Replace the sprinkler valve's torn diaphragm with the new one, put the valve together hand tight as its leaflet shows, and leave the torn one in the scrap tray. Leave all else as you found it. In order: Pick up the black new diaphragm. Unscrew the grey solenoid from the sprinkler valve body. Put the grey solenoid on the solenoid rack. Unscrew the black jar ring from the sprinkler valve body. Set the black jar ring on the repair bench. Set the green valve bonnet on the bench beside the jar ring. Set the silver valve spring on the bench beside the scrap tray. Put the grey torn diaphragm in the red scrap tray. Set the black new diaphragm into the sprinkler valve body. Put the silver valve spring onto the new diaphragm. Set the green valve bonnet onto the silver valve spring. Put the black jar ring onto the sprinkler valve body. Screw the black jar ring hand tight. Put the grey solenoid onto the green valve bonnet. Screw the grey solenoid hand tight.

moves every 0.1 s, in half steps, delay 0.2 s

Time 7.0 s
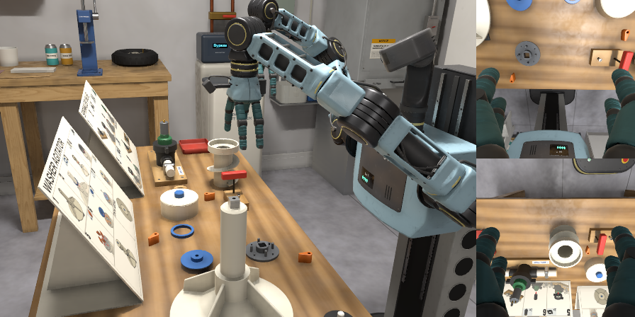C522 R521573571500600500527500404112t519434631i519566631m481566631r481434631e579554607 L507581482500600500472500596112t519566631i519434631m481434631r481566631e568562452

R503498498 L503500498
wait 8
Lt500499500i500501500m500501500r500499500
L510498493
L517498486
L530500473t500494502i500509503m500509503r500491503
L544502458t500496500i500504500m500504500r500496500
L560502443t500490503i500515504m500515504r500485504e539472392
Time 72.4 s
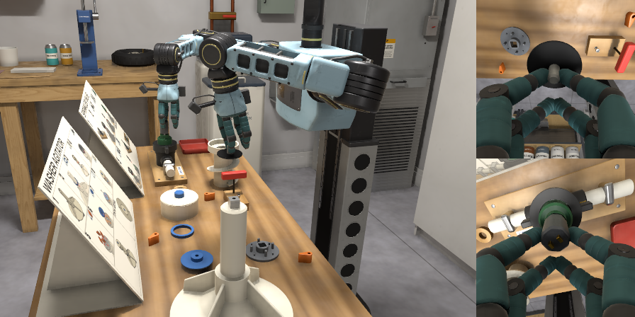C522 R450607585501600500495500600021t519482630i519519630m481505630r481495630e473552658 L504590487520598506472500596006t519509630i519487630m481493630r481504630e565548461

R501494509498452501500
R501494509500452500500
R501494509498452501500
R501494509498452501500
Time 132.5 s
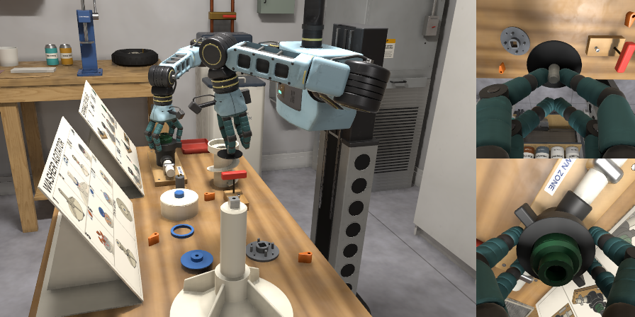C522 R445624585500600500437500422066t520460630i519542631m481540631r481460631e472560656 L504590487520598506472500596007t519510630i519486631m481493630r481504630e565548461

Ri503451483m503452482r503548481
Ri503451483m503452482r503548481
Ri503451483m503452482r503548481
Ri503451483m503452482r503548481
Rt499523496i502464491m502464490r502536490
Rt499507499i501489499m501489499r501511499
Rt500499500i500501500m500501500r500499500
Rt500497500i500503500m500503500r500497500
Rt500495500i500505500m500505500r500495500
Rt499482500i500518500m500518500r500482500
Rt499472499i500524499m500526499r500471498
Rt499481500i500519499m500520499r500479499
Ri500509499m500510499r500490499
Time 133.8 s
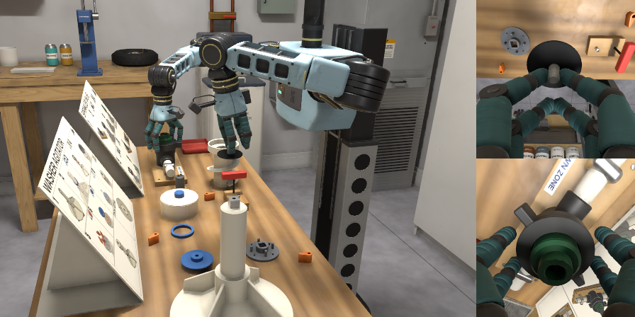C522 R445624585500600501437500422100t519441631i519557632m481556632r481444631e472560656 L504590487520598506472500596007t519510630i519486631m481493630r481504630e565548461

Ri500502500
R501500502500504500500t500501501r500501501
R501498502500522500500
R503498501500544500500
R503496501500574500500
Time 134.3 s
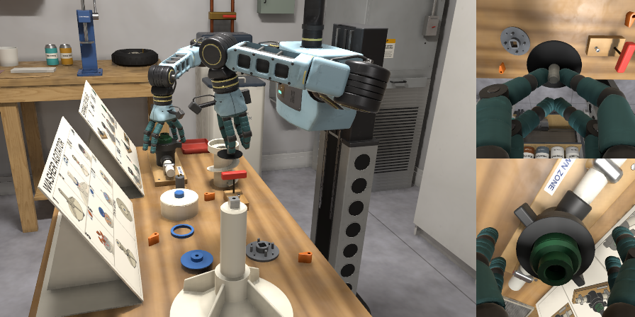C522 R445624585500600501436500423112t519433631i519566631m481566631r481434631e472560656 L504590487520598506472500596007t519510630i519486631m481493630r481504630e565548461

R503498501498596501500
R502498503498610501500
R502500503500616500500
R501498504500616500500
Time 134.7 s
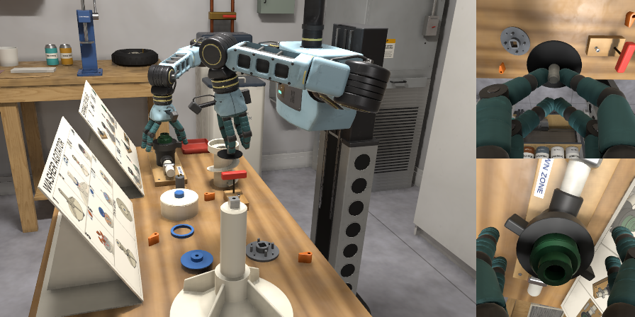C522 R445624585500600501410500457112t519434631i519566631m481566631r481434631e472560656 L504590487520598506472500596007t519510630i519486631m481493630r481504630e565548461

R501500502500616500500e499494496
R501500502500616500500
R501500502500616500500
R501498502500616500500
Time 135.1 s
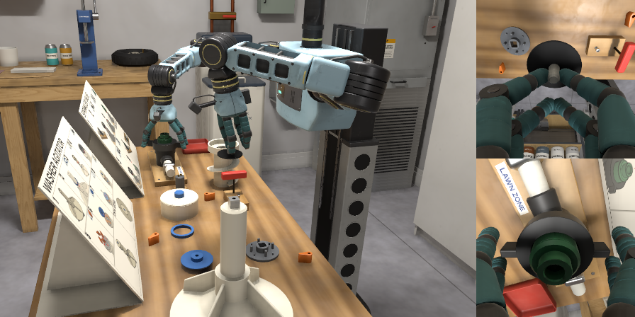C522 R444624585500600500403500524112t519434631i519566631m481566631r481434631e472559656 L504590487520598506472500596007t519510630i519486631m481493630r481504630e565549461

R501498502501616502500
R501498502501616502500
R501498502501616502500
R503498501498616501500
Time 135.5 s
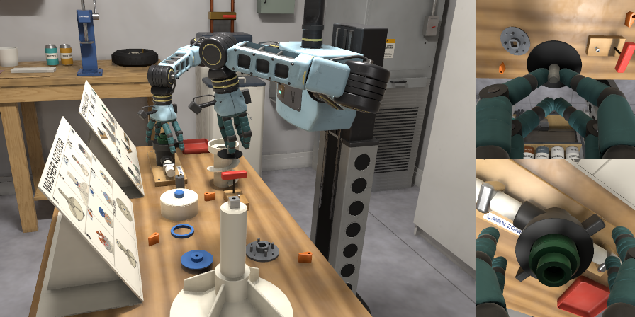C522 R444624585501600500434500575112t519434631i519566631m481566631r481434631e472559656 L504590487520598506472500596007t519510630i519486631m481493630r481504630e565549461

R503500501498616501500e499494496
R503500501500616500500
R501498502500616500500
R501498502500618500500
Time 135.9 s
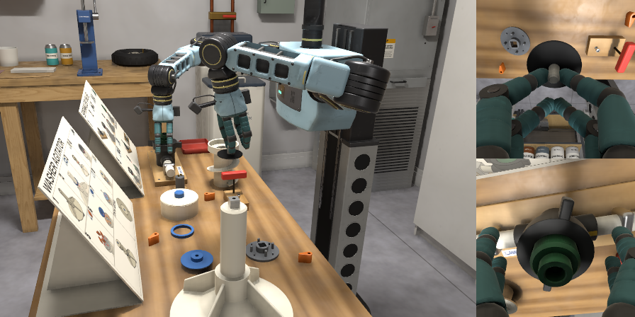C522 R445624585500600500496500600112t519434631i519566631m481566631r481434631e472559656 L504590487520598506472500596007t519510630i519486631m481493630r481504630e565549461

R502498503500618500500
R502500503500616500500
R502500503500616500500
R501500502500616500500
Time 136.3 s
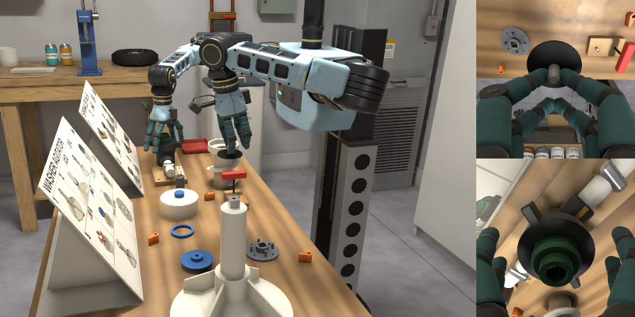C522 R445624585500600500567500574112t519434631i519566631m481566631r481434631e472558656 L504590487520598506472500596007t519510630i519486631m481493630r481504630e565549461

R501500502500616500500
R501500502500616500500e498492494
R501498502500616500500
R501498502500616500500
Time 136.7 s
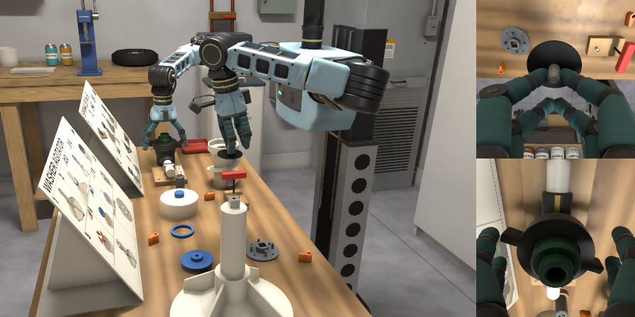C522 R445624585500600500597500523112t519434631i519566631m481566631r481434631e472558656 L504590487520598506472500596007t519510630i519486631m481493630r481504630e565549461

R502500503500616500500
R501500502500616500500
R501500502500616500500
R501500502500616500500
